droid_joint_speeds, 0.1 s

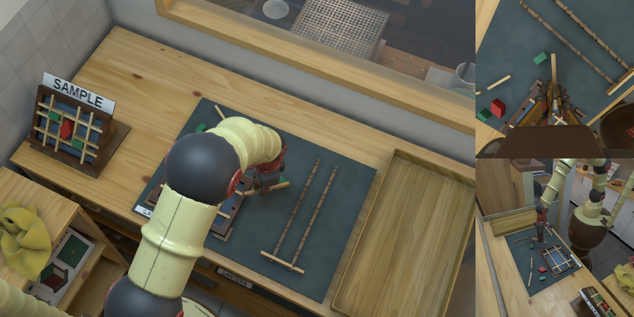R joints -9 14 36 98 4 29 45, 542 94 100, 3 4 -100, -64 -77 -5, 7. Torso joints 255. Camera 77 -187 1352, 35 28 -89, 59 -81 -2

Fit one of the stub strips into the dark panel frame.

[-0.42, -0.09, 0.11, 0.11, 0.30, -0.11, -1.41, 1.00, 0.021]
